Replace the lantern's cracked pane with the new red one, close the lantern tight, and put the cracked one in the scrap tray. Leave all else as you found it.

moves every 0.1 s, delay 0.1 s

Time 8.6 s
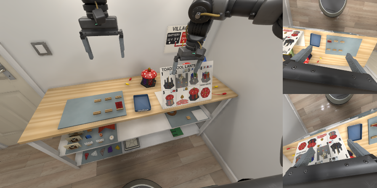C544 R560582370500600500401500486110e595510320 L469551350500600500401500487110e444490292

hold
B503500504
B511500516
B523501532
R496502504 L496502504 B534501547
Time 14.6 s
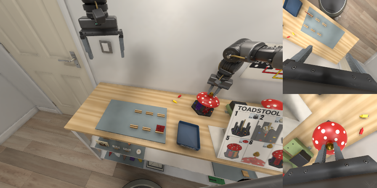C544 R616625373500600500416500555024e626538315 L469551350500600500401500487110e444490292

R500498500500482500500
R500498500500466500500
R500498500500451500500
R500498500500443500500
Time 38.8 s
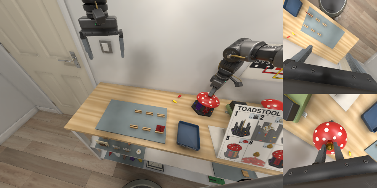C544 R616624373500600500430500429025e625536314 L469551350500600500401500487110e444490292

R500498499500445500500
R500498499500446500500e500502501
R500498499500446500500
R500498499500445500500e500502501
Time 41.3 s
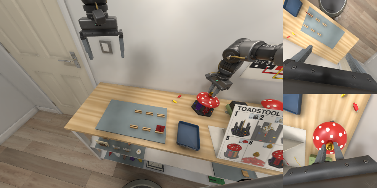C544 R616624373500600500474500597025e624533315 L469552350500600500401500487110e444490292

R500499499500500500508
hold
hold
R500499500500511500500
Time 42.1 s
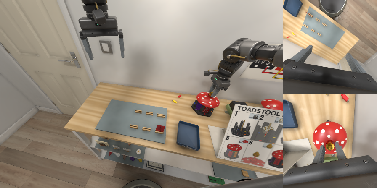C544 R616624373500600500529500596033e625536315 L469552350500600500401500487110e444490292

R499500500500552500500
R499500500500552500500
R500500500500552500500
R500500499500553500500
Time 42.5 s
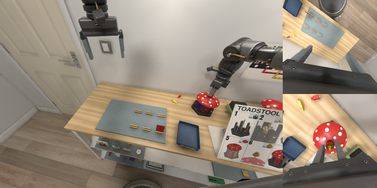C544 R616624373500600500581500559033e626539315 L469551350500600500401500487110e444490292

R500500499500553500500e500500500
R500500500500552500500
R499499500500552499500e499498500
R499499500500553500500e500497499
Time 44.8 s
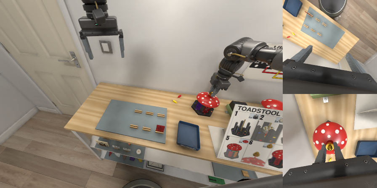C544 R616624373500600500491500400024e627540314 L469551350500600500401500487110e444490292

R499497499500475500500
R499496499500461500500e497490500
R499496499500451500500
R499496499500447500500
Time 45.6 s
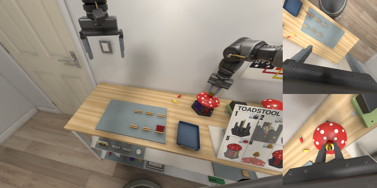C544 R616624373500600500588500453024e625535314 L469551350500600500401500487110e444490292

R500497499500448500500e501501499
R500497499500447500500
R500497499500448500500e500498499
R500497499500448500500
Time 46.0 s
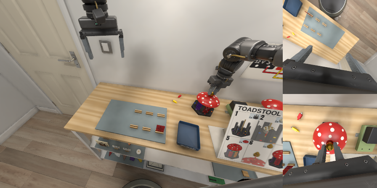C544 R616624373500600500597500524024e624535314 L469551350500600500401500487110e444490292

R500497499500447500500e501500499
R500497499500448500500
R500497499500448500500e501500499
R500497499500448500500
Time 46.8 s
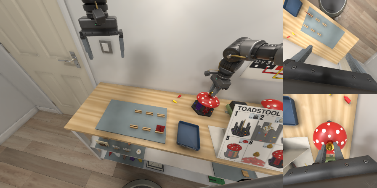C544 R616623373500600500485500599024e624533315 L469551350500600500401500487110e444490292

R500500500500494500500
hold
hold
R500490499
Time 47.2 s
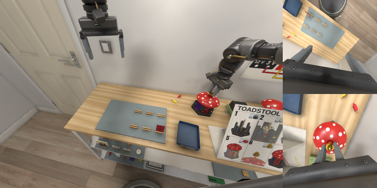C544 R616623373500600500474500597024e624532314 L469551350500600500401500487110e444490292

R500482499
R500479500
R500482500
R500489500
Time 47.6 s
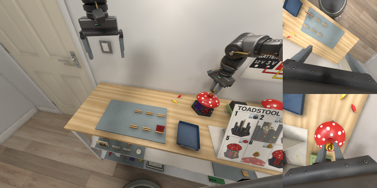C544 R616617373500600500474500597024e623529314 L469551350500600500401500487110e444490292

hold
hold
hold
hold
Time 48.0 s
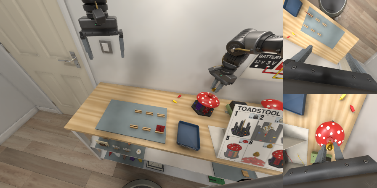C544 R616615373500600500474500597024e623528313 L469551350500600500401500487110e444490292

hold
R489500498500503500500
R476502497500508500500
R463504496500512500500
R454505495500516500500
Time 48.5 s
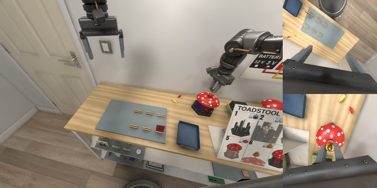C544 R610616372500600500481500598024e622528314 L469551350500600500401500487110e444490292

R447506494500518500500
R444507494500519500500
R444511494500519501500
R445517494500519501500
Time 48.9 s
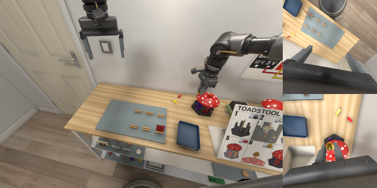C544 R589619370501600500507500600024e616530319 L469551350500600500401500487110e444490292

R450527494500517500500
R458536495500514500500
R467546496500511501500
R478550498500508501500
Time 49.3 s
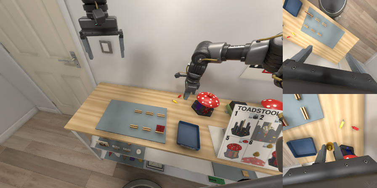C544 R569631367501600500529500596024e607539327 L469551350500600500401500487110e444490292

R489552499
R496550499501502500500
R499542500
R500531500
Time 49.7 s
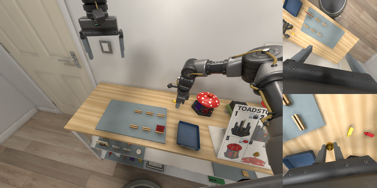C544 R565652367500600500535500594024e603553330 L469551350500600500401500487110e444490292

R500520500
R501515499
R501508500
hold
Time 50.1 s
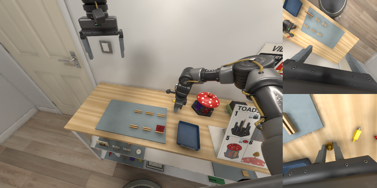C544 R565660367500600500535500594024e602557331 L469551350500600500401500487110e444490292

R500500500
hold
hold
R500500500500500500522
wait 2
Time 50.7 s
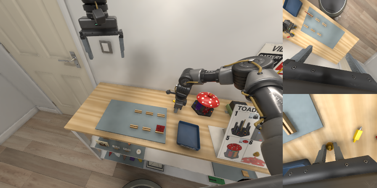C544 R565660367500600500535500594025e602557331 L469551350500600500401500487110e444490292

hold
hold
hold
R500494499
R500484500
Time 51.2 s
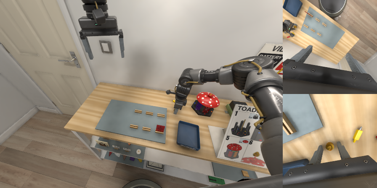C544 R565660367500600500535500594046e602557331 L469551350500600500401500487110e444490292

R500470500e502477498
R500458500
R501450500
R503445500500501500500
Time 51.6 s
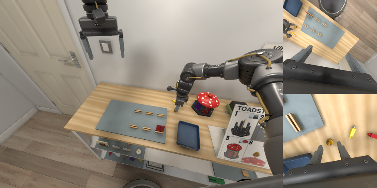C544 R565647367500600500535500594046e604546329 L469551350500600500401500487110e444490292

R510445501499504500500
R520447502499507500500
R532455503499511500500
R543465504500515500500
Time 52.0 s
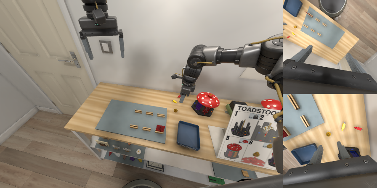C544 R569628367500600500539500592046e608536326 L469551350500600500401500487110e444490292

R551475506500518500500
R555485506500519500500
R557491506500519499500
R557494506499519499500e516500488
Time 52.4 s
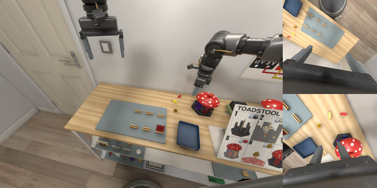C544 R592616370499600500563500578046e621532317 L469551350500600500401500487110e444490292

R553496506500518499500e512500491
R549499506500517500500e510503493
R536505504500513500500
R520512502500507499500
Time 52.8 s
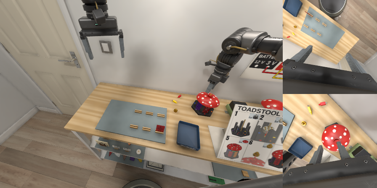C544 R613615372499600500580501560046e625534314 L469551350500600500401500487110e444490292

R507513501
hold
hold
hold
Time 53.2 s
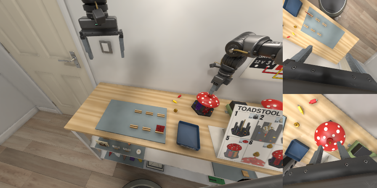C544 R616619373500600500582500557046e626535314 L469551350500600500401500487110e444490292

R500500499
hold
hold
hold
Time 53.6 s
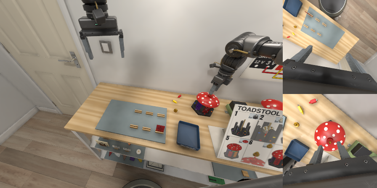C544 R616619373500600500582500557046e626536314 L469551350500600500401500487110e444490292

hold
R500506500
R500513501
R500518501
R500519501
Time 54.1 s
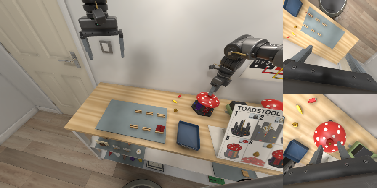C544 R616623373500600500582500557046e626538315 L469551350500600500401500487110e444490292

R500516499
R500512499
R499506500
R500502500
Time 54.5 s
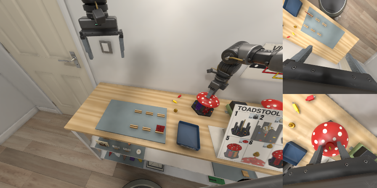C544 R616628373500600500582500557046e626541315 L469551350500600500401500487110e444490292

hold
R500500499500501500460
R500500500500501500460
R500500500500500500460
hold
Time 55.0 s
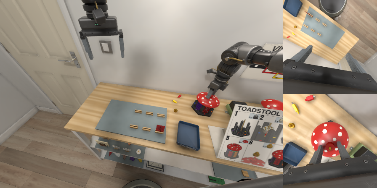C544 R616629373500600500582500557038e626541315 L469551350500600500401500487110e444490292

R499500499500500500469
hold
R500498500
R500489500
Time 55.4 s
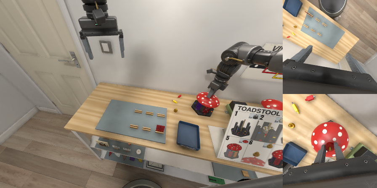C544 R616629373500600500582500557027e626541315 L469551350500600500401500487110e444490292

R500478500
R499467500
R499461499
R499466500
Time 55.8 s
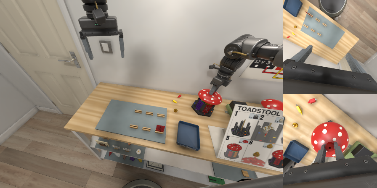C544 R616619373500600500582500557027e626537314 L469551350500600500401500487110e444490292

R500475500
R500488500
R500496500
hold
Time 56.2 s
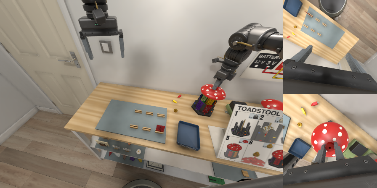C544 R616611373500600500582500557027e625532313 L469551350500600500401500487110e444490292

hold
hold
R489499503500504500500e493494503
R477500506500508500500e487492507
R463501511500512500500e480495513
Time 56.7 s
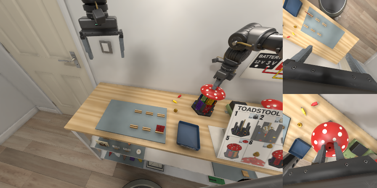C544 R613611374500600500584500554027e622530315 L469551350500600500401500487110e444490292

R454502513500516500500e475500518
R446502516500519500500e468499520
R444502516500520500500e463498521
R443502517500520500500e459500521
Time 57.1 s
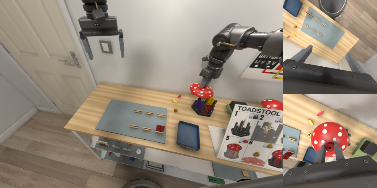C544 R594612379500600500595500533027e609530323 L469551350500600500401500487110e444490292

R444502516501520500500
R444503516501520500500e456504519
R444503517500520500500e451503516
R443506517500520500500e446508516
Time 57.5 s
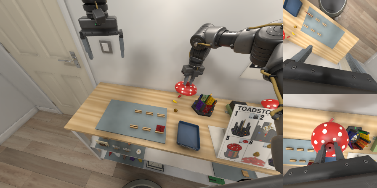C544 R571613386500600500600500504027e591531331 L469551350500600500401500487110e444490292

R444511516500519500500e445516515
R448521515500518500500e448523512
R454530514501516500500
R464540511501513500500
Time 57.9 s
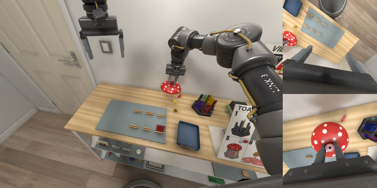C544 R549620392500600499597500478027e569540336 L469551350500600500401500487110e444490292

R472548508500510500500
R483552505500506500500
R491551503501503500500
R497542502
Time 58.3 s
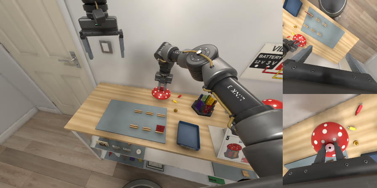C544 R539639395500600499594500466027e556557337 L469551350500600500401500487110e444490292

R501531501
R501522500500500500500
R500515500e492515498
R500507500e494510498
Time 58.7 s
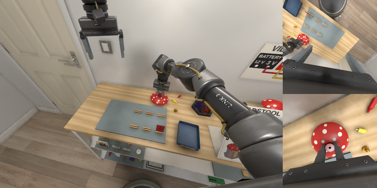C544 R538652395500600500594500465027e552565336 L469551350500600500401500487110e444490292

R500502500
hold
hold
hold
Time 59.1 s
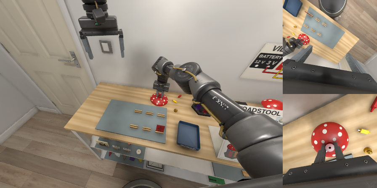C544 R538653396500600500594500465027e551566336 L469551350500600500401500487110e444490292

hold
R500499500500500500519
hold
hold
R500500499
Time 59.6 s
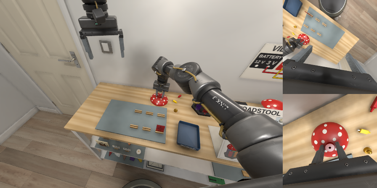C544 R538653396500600500594500465046e551566336 L469551350500600500401500487110e444490292

R500495499
R500485500
R501471500500501500500
R503459498500502500500
